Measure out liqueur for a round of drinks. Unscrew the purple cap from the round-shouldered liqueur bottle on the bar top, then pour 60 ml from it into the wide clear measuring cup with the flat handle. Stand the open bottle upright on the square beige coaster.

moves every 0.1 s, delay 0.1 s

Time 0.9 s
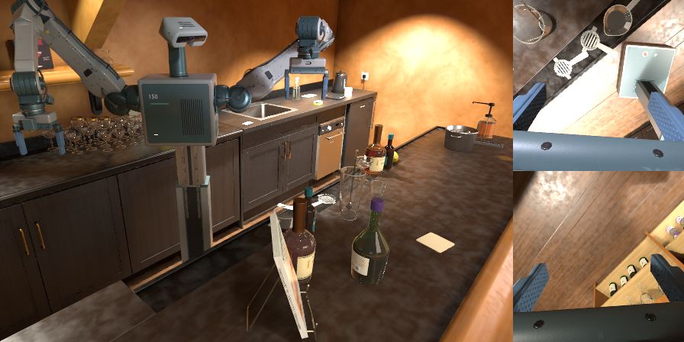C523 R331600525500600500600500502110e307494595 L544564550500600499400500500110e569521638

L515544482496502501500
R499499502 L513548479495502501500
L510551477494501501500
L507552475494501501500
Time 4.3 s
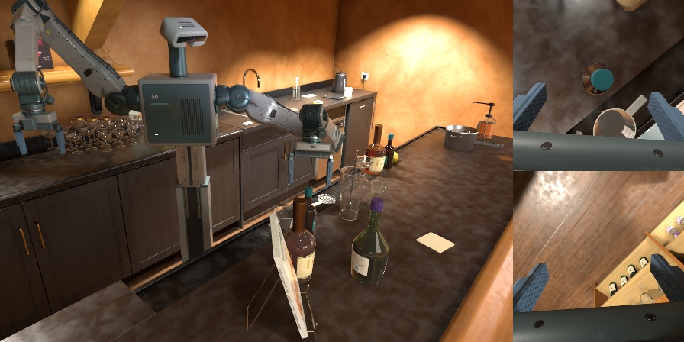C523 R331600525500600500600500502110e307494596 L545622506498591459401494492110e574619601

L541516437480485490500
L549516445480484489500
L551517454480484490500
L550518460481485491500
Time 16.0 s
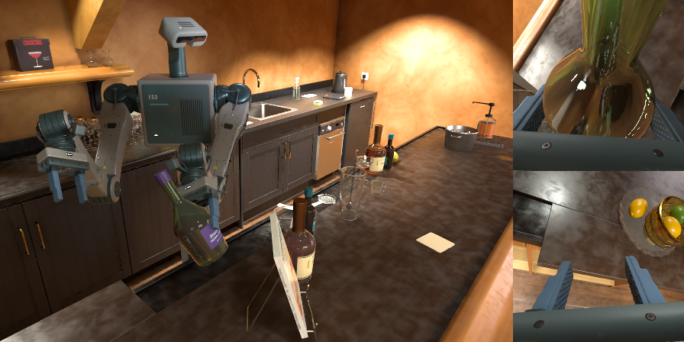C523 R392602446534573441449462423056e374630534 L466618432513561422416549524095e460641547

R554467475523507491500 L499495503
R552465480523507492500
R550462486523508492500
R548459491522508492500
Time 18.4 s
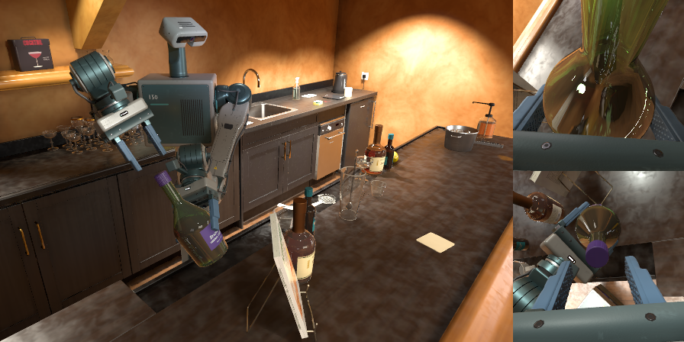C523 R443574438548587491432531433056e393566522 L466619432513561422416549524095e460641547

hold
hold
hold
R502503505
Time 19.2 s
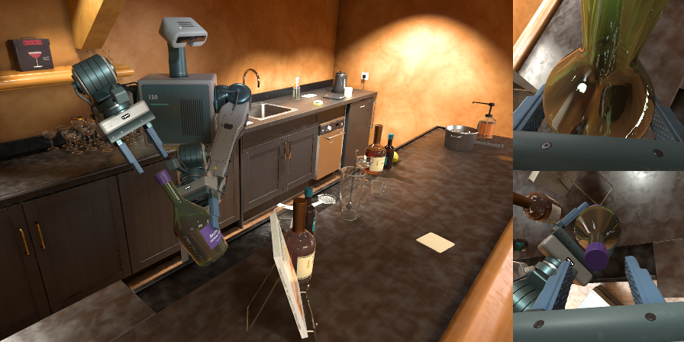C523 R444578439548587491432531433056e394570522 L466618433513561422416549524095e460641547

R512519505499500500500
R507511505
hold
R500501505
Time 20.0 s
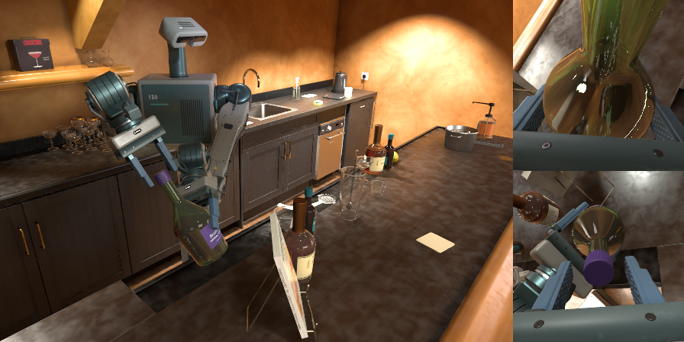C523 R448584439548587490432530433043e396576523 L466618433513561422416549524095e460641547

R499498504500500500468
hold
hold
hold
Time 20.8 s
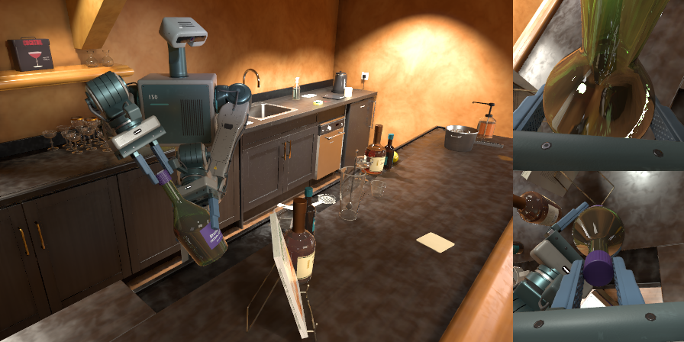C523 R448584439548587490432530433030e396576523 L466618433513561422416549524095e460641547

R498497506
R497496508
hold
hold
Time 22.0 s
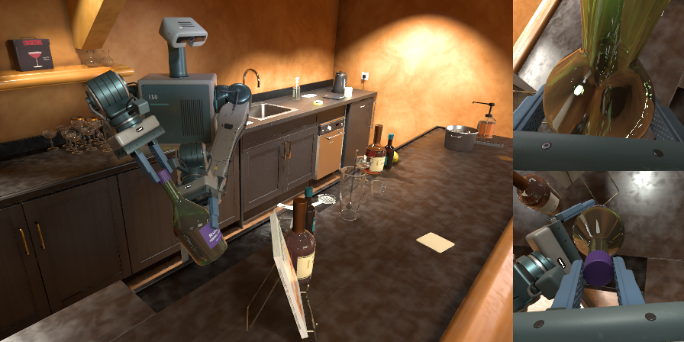C523 R448584440548587489459511409030e397578523 L465618433510562422417549528095e461640546

R499497505465434508500 L500497503504508498500
R498497506465434508500 L500497503504508498500
R498497506465434508500 L499497503505508498500
R498496506465434508500 L499496503505508499500
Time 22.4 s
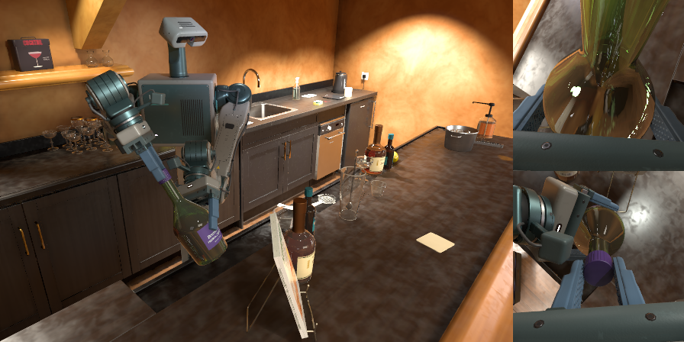C523 R448584440548587489526474407030e397578523 L465618433504566425421548537095e464639544

R498496505465434508500 L499496503504508499500
R498496505465434508500 L499496503504508499500
R498497505465434508500 L500496503504508499500
R498497505465434508500 L499496503504508499500
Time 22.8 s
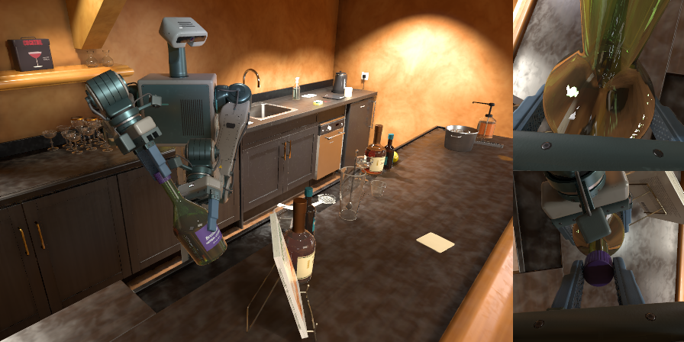C523 R448584440548587489577452458030e397578523 L465618433499569428425547546095e467638542

R498497505465434508500 L499496503504508499500
R498496505465434508500 L499496503504508499500
R498496506465434508500 L500496504504508499500
R498497506465435508500 L500496504504508499500
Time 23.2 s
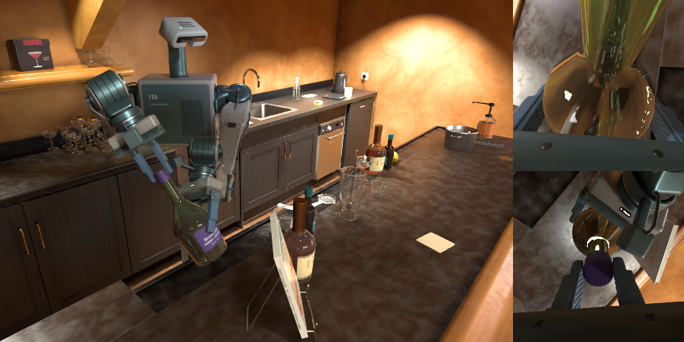C523 R448584440548587489584458534030e396577523 L465618433494573432430545555095e470636541

R498497506465435508500 L500496504504507499500
R498497505465435508500 L499496503504507499500
R498496505465434508500 L499496503504507500500
R498497505465434508500 L499496503505508500500
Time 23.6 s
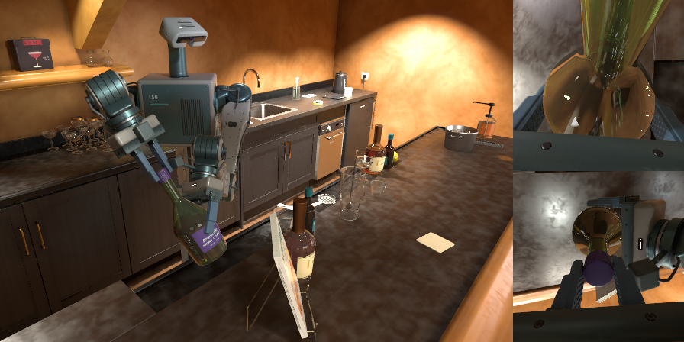C523 R448584440548587489542488590030e396578523 L465618433489576435435544562095e472634539

R498497505465434508500 L499496504505508499500
R498497505465434508500 L499496504505508499500
R498497505465434508500 L499496504504508500500
R498496505465435507500 L499495503504508500500
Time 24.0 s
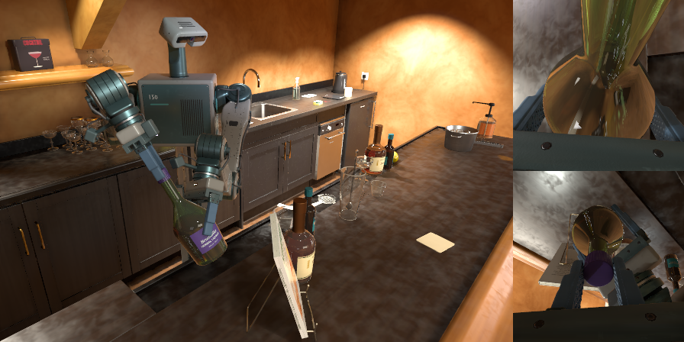C523 R448584440548587490475524594030e396577523 L465619434485579441441541570095e474632537

R498496505465435507500 L500495504504508499500
R498497505465435507500 L500496504504508499500
R498496505465434507500 L500496504504508499500
R497496505465434507500 L499496504504508500500
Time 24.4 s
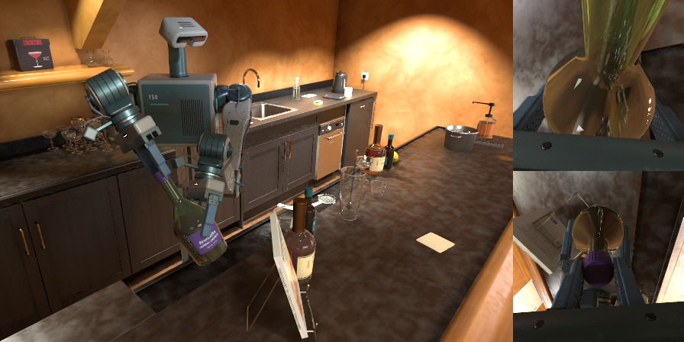C523 R448583440548587490423547544030e397577523 L465619434481582446447538576095e476629535

R497495505467437507500 L499496504504507500500
R496495505475453505500 L499496503503506500500
R496494505
hold
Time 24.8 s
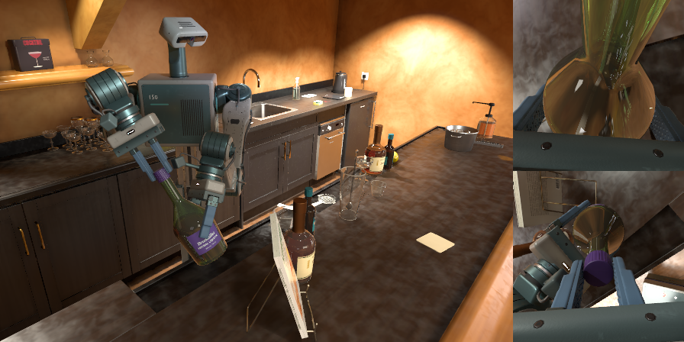C523 R447583440548587490414545476030e396576523 L464619434477584451453535581095e478627534

hold
hold
R498497505
hold
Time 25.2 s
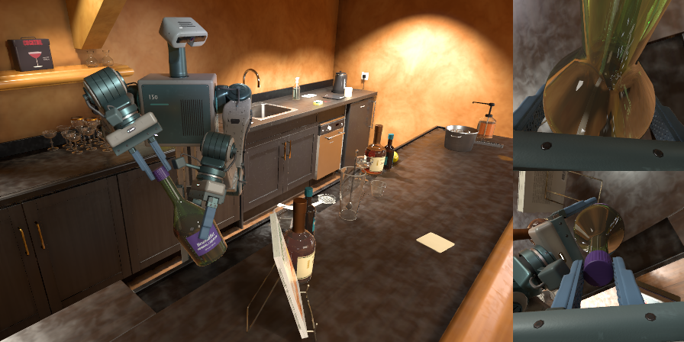C523 R447582440548587490415543470030e396576523 L464619434477584451454535582095e478627534

hold
hold
R493488505
R485479505500501500500
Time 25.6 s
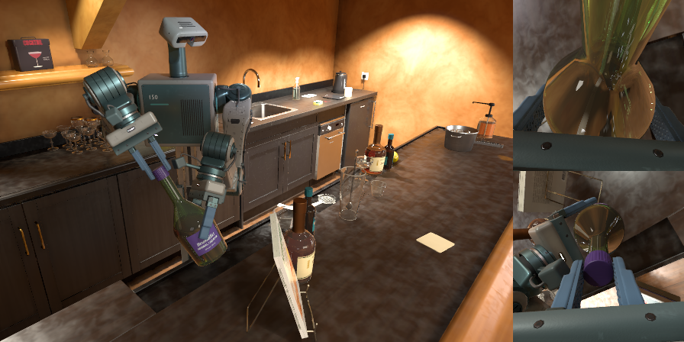C523 R447582440548587490415543470030e396576523 L464619434477584451454535582095e478627534

R472477502501505500500
R459484497503510501500 L499494505500499501500
R452504491505515502500 L498497511500497503500
R450525488506517503500 L496501519501495507500
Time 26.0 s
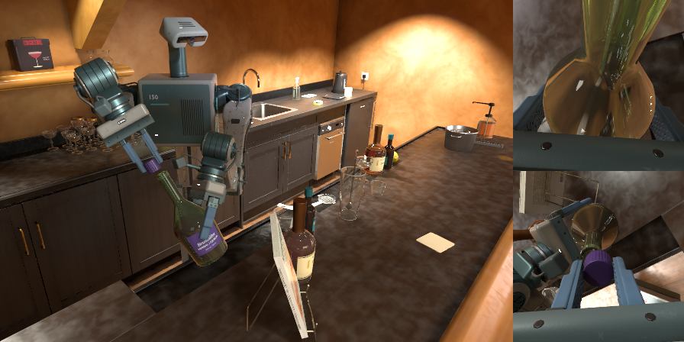C523 R439577439547588489413543475030e391575521 L465619434477584452453534582095e478627534

R455546489506516505500 L495506529503492512500
R463558491505514507500 L495510537504490516500
R471566496505510509500 L496513545505487518500
R478569499504508511500 L496515550506486519500
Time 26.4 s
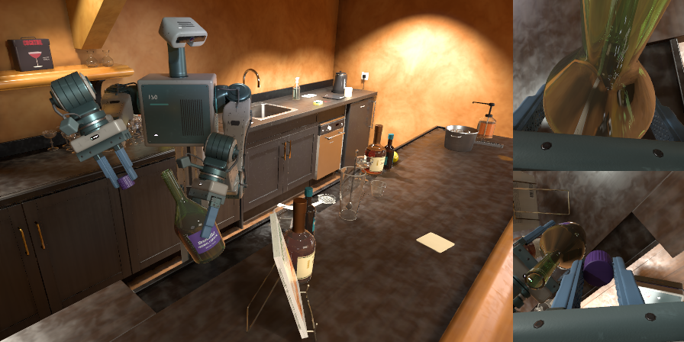C523 R426591435541591488409540493030e387585521 L463622441471583452443525578095e480636539

R482571502504505512500 L495516554506485520500
R484572503503504512500 L495516556506484520500
R485572504504503512500 L494516556506484520500
R486573505504502512500 L494516556506484520500
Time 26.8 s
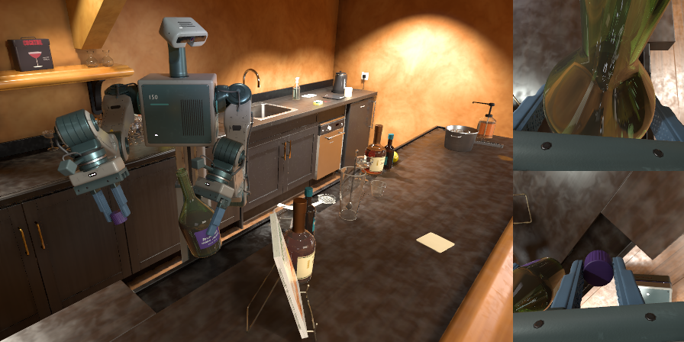C523 R420613434529595490404529500030e388597523 L462628457462578451427507568095e482649551

R487572506504502513500 L494515554506484521500
R487571506504502513500 L495514551506484521500
R486567506504502513500 L496513546506485522500
R485562507504503513500 L497512542507485522500
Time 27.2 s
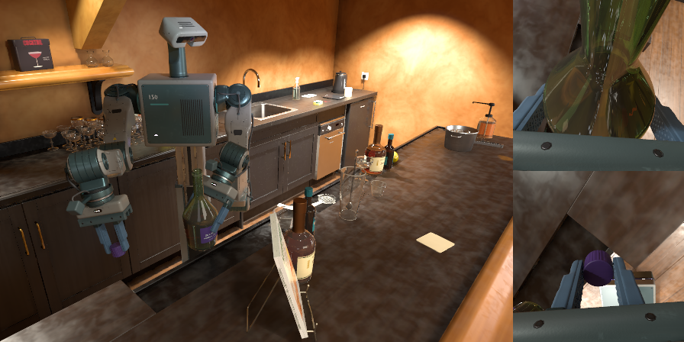C523 R417635435516599494401516503030e389604525 L460634472454572449418486555095e485660565

R483555506504503512500 L498512539507486522500
R483549506503504511500 L500511537507486522500
R486541505502504508500 L502511536506486522500
R490535505 L504510536506486522500
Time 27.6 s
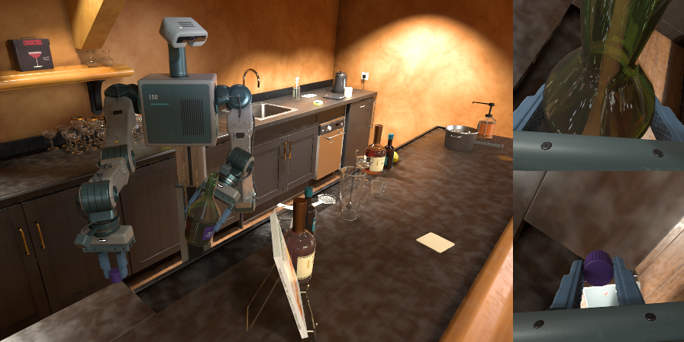C523 R412653435503600498400503507030e389606525 L460639483446564446416463540095e491668579

R494527504 L506509537506486522500
R496521504 L509509539507485522500
L512508541507485521500
R498505504500500500517 L515508544507484521500
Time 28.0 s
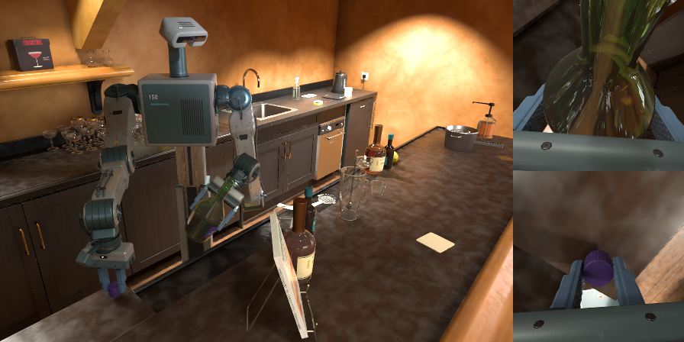C523 R411662436500600499400500509030e389606525 L462643493441555441422442524095e502673596

L519508547506484520500
R499498504 L522508550506484520500
L525508553507484520500
R499498504499500500500 L526508554507485520500
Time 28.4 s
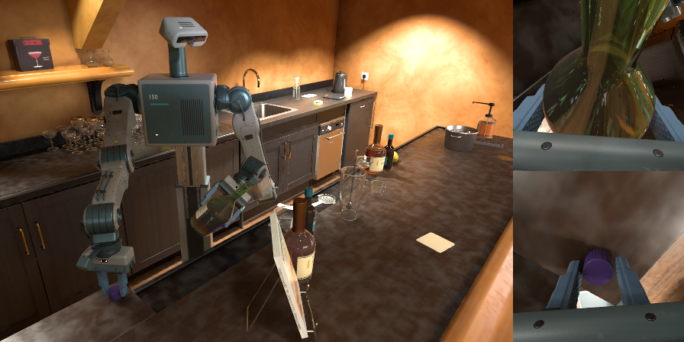C523 R410664436500600499400500509047e389605525 L468646507441547434434425506095e519672619

L526509552507486521500
R498497503 L525510548506487521500
R498487503 L521510541506490521500
R498475502 L518511534505492520500
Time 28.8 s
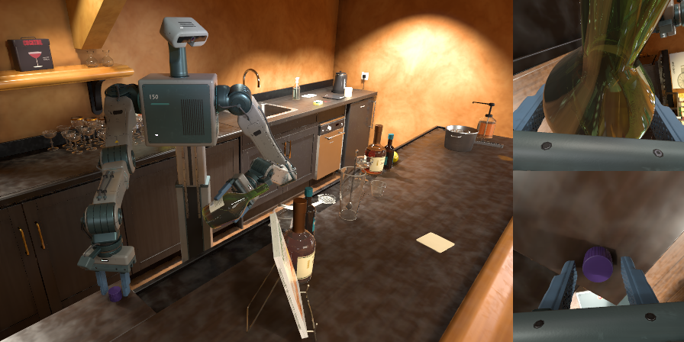C523 R411664436500600498400500509047e389606525 L477650522442539428452413491095e542657643

R498462503 L513511525504495518500
R499454503 L509511518502496516500
R499451504 L506509512501497513500
R499452505 L504507507500498511500
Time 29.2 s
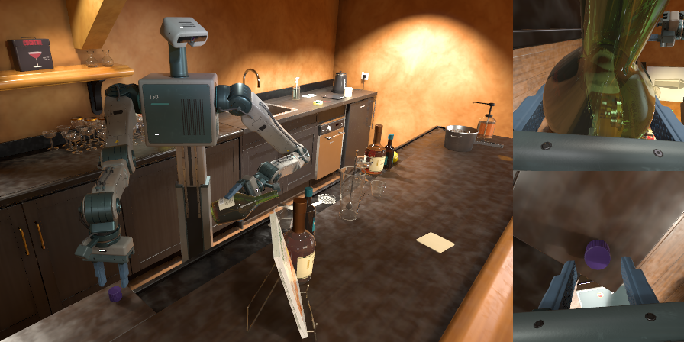C523 R411653436500600498400500509047e389605525 L481655529440531427470406485095e551647653

R499457505 L502504504500499507500
R499464505
R499475504 L499498502
hold
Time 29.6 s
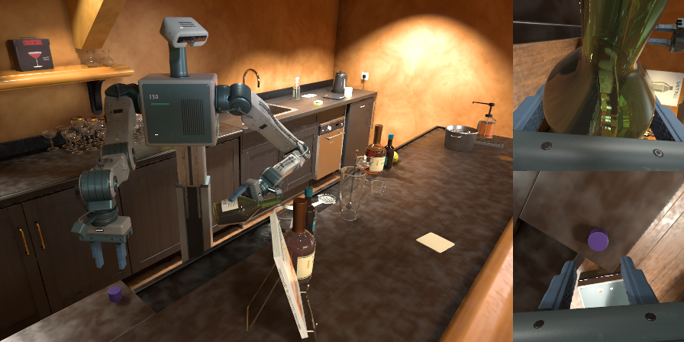C523 R411641437500600498400500509047e390603525 L482657530438527426477404484095e551646655

hold
hold
hold
hold
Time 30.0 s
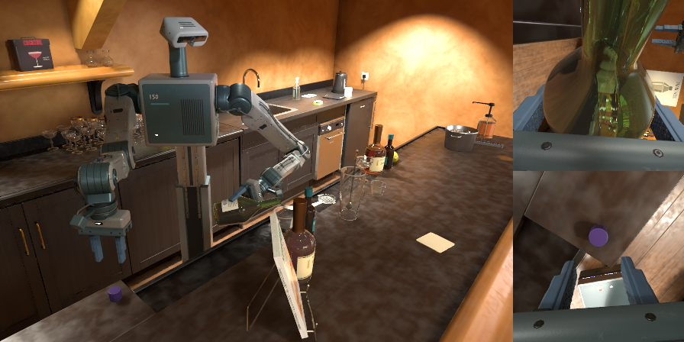C523 R411639437500600498400500509047e390602525 L482657530438527426477404484095e551646655

hold
hold
R498498501
hold
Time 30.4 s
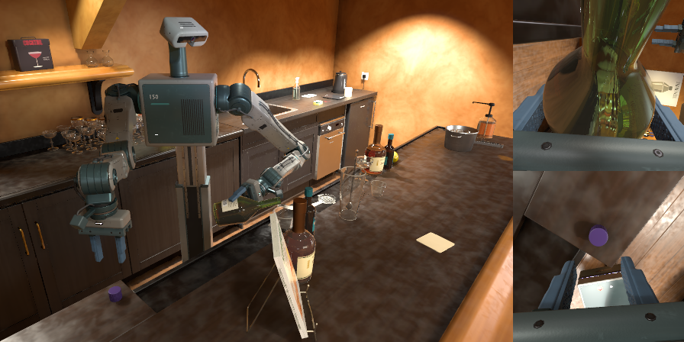C523 R411639437500600498400500509047e390602525 L482657530438527426477404484095e551646655

hold
hold
hold
L500494503499501504500
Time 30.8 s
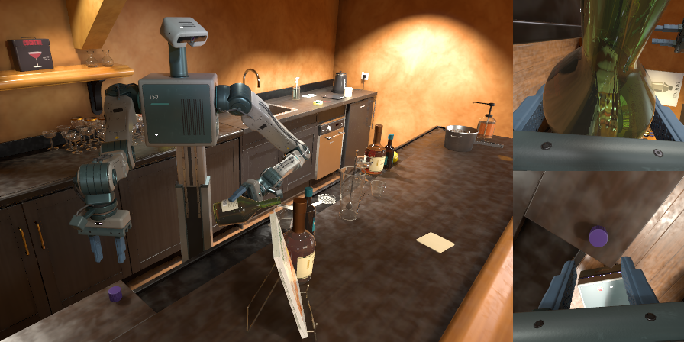C523 R411639436500600498400500509047e390601524 L482657530438527426477404484095e551646655

L501491503499501508500
L501487503499501511500
L500485502499500511500
L499485502499500509500
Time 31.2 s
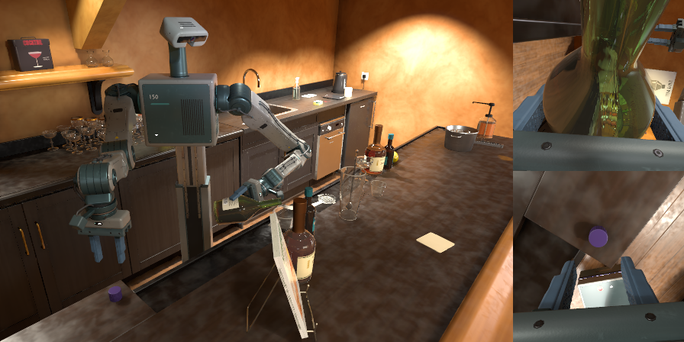C523 R411639436500600498400500509047e390601524 L483655531436522427484402484095e554644655

L498487502499500507500
L498490502
hold
hold
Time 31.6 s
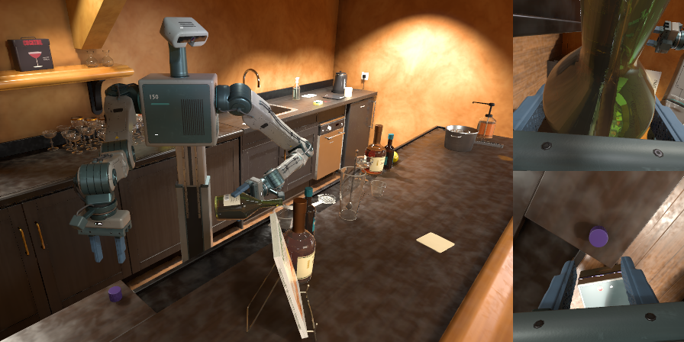C523 R411639436500600498400500509047e390601524 L483653531434517427491402485095e555643655

hold
L499496502500500501500
hold
hold
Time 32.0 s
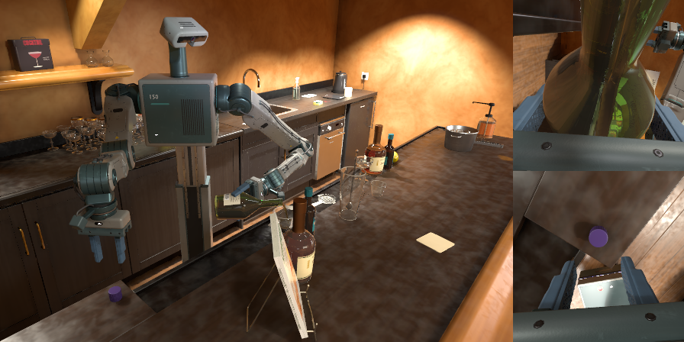C523 R411639436500600498400500509047e390601524 L483653531434517427492402485095e555642654

hold
hold
hold
L497497501
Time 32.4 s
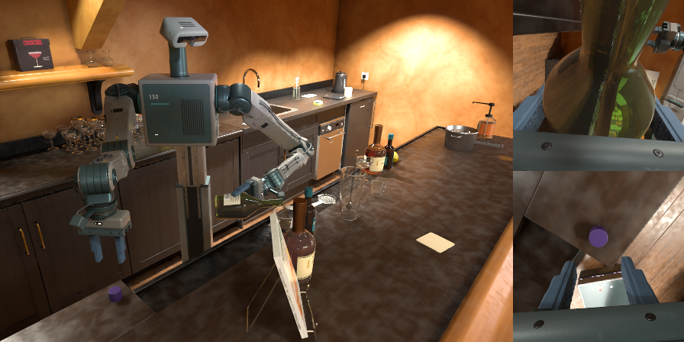C523 R411639436500600498400500509047e390601524 L483653531434517427492402484095e555642654

hold
hold
hold
L498496501
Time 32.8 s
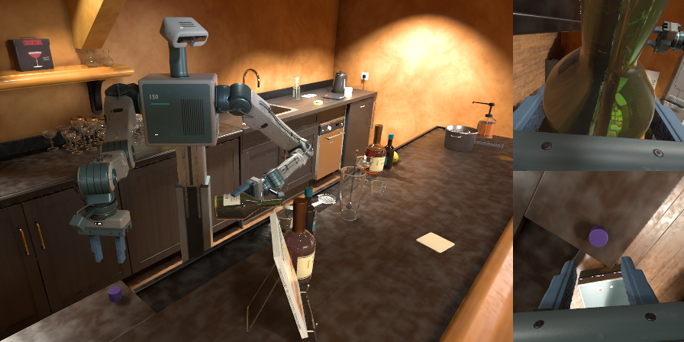C523 R411639436500600498400500509047e390601524 L482653531434517427492402484095e554643654

hold
hold
hold
hold
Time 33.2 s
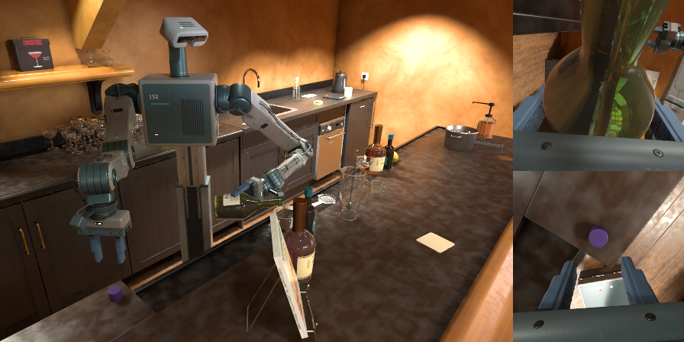C523 R411639436500600498400500509047e390601524 L482653530434517427492402484095e554643654

hold
hold
hold
hold
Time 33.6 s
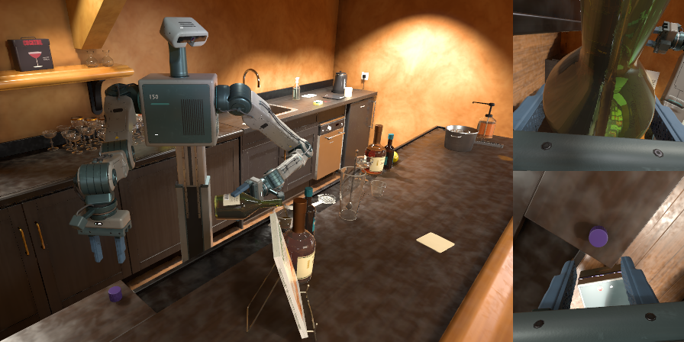C523 R411639436500600498400500509047e390601524 L482653530434517427492402484095e554643654

hold
hold
hold
hold
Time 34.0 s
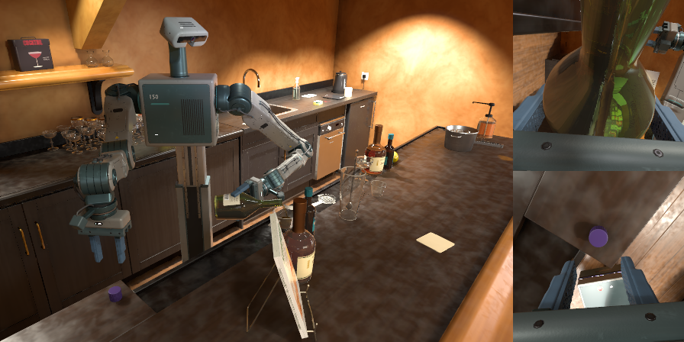C523 R411639436500600498400500509047e390601524 L482653530434517427492402484095e554643654

hold
hold
hold
hold
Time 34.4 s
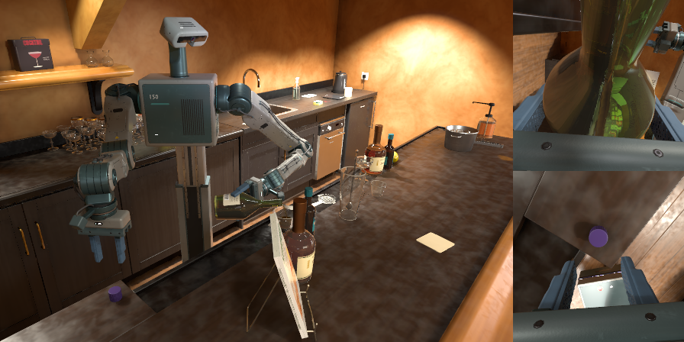C523 R411639436500600498400500509047e390601524 L482653530434517427492402484095e554643654

hold
hold
hold
hold
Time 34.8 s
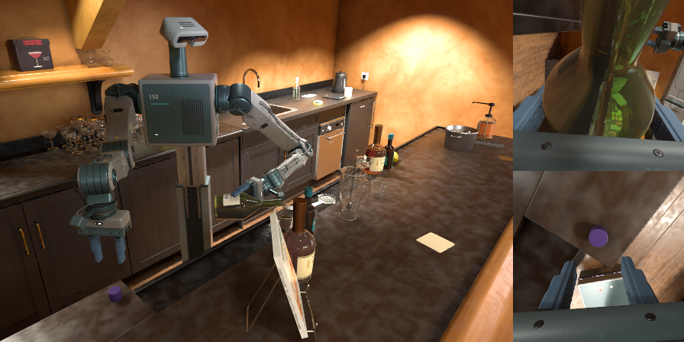C523 R411639436500600498400500509047e390601524 L482653530434517427492402484095e554643654

hold
hold
hold
hold
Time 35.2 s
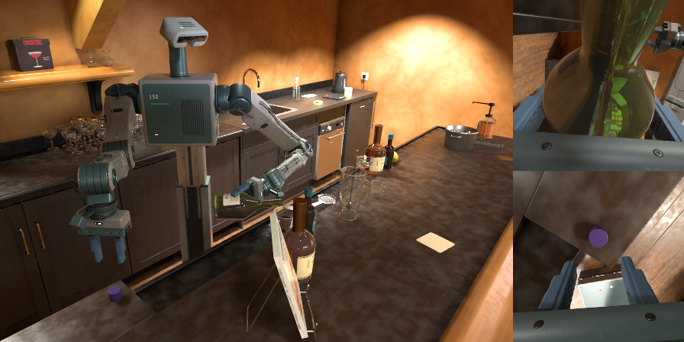C523 R411639436500600498400500509047e390601524 L482653530434517427492402484095e554643654

hold
hold
hold
hold
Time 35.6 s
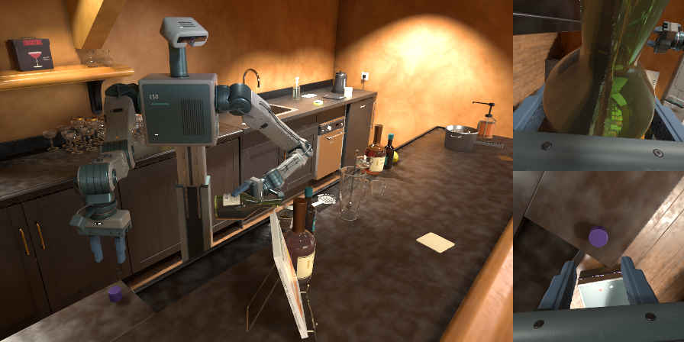C523 R411639436500600498400500509047e390601524 L482653530434517427492402484095e554643654

hold
hold
hold
hold
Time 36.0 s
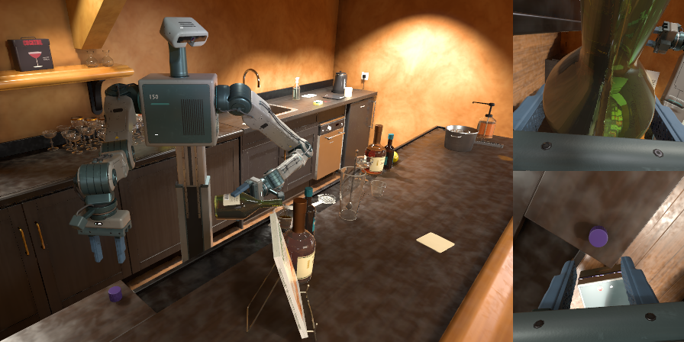C523 R411639436500600498400500509047e390601524 L482653530434517427492402484095e554643654

hold
hold
L499502502499500497500
L499508502499500493500
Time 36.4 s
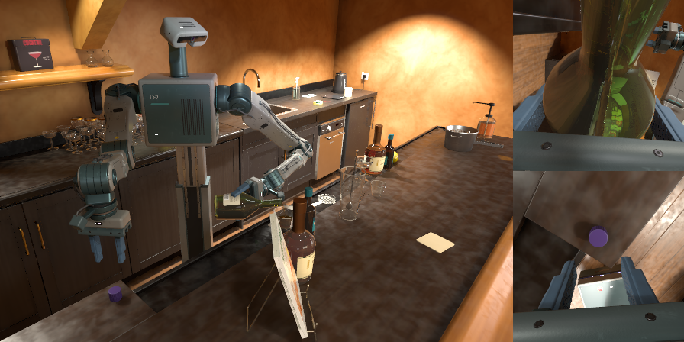C523 R411639436500600498400500509047e390601524 L482653530434517427492402484095e554643654

L500511502499500489500
L501511502499500488500
L501506501499500490500
hold
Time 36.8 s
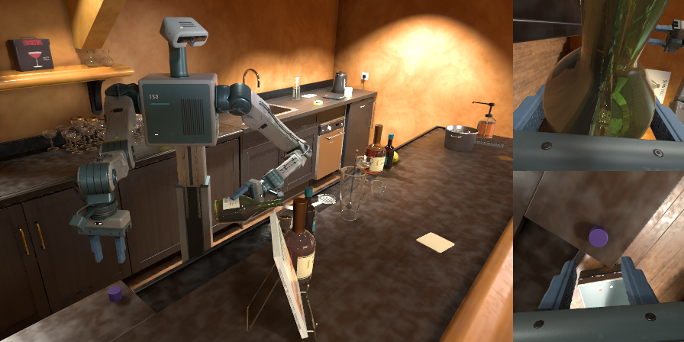C523 R411639436500600498400500509047e390601524 L483657531436524427481403485095e552645655

hold
hold
hold
hold
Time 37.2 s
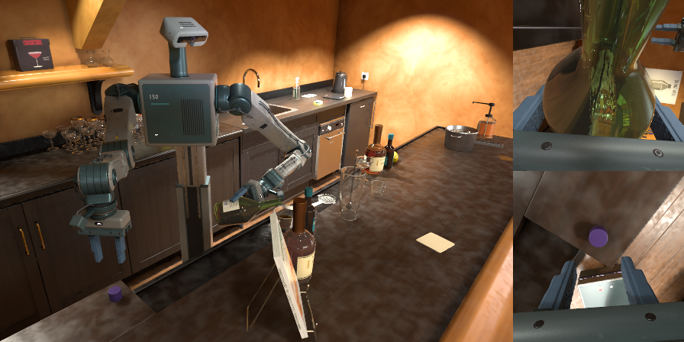C523 R411639436500600498400500509047e390601524 L483658530437526427478404485095e552645655

hold
hold
hold
hold
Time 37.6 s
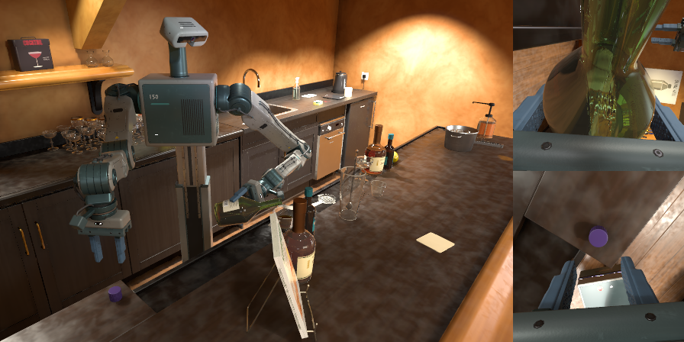C523 R411639436500600498400500509047e390601524 L483658530437526427478404485095e552645655

hold
hold
hold
hold
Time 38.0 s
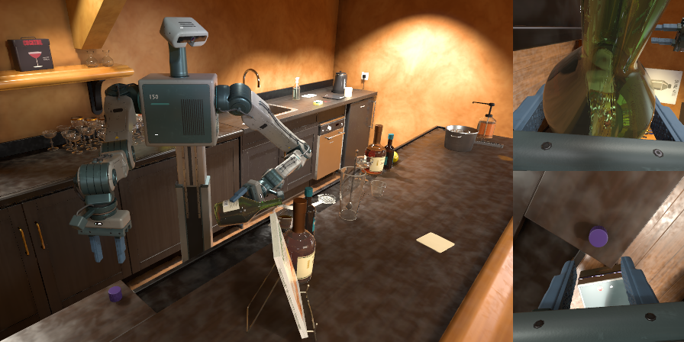C523 R411639436500600498400500509047e390601524 L483658530437526427478404485095e552645655

hold
hold
L499492501500500496500
L501487498500500492500
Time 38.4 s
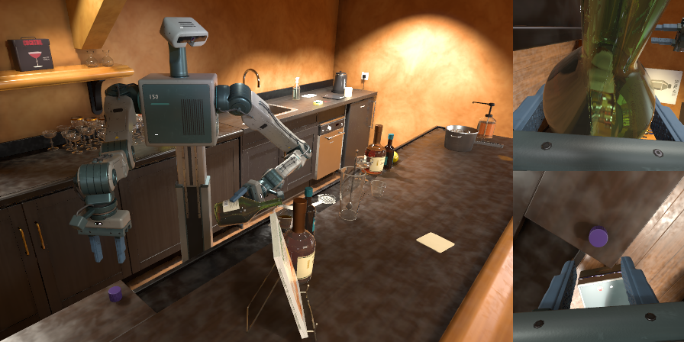C523 R411639436500600498400500509047e390601524 L483658530437526427477404485095e553645654

L507474490500501486500
R498498502 L514462481499502482500
L522451472499504480500
L529445466499504480500
